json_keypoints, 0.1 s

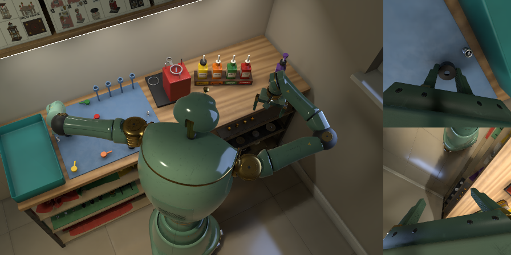R 397 -260 1186, 0 0 -100, 0 100 0, 110. L 152 724 837, 0 0 -100, 4 100 0, 38. Base. Camera -619 -181 2451, 53 14 -83, 32 -95 4
{"right": {"points": [397.1, -259.6, 1305.8, 397.1, -324.9, 1186.0, 397.1, -195.0, 1185.6]}, "left": {"points": [151.7, 724.1, 957.2, 153.2, 753.0, 837.2, 150.7, 695.0, 837.2]}, "base": [0.0, 0.0, 0.000]}

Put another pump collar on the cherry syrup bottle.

{"right": {"points": [396.6, -260.3, 1305.9, 396.7, -325.6, 1186.0, 396.7, -195.6, 1185.7]}, "left": {"points": [168.9, 701.1, 981.2, 169.2, 724.9, 861.2, 169.3, 676.9, 861.2]}, "base": [-0.1, 0.1, 0.000]}
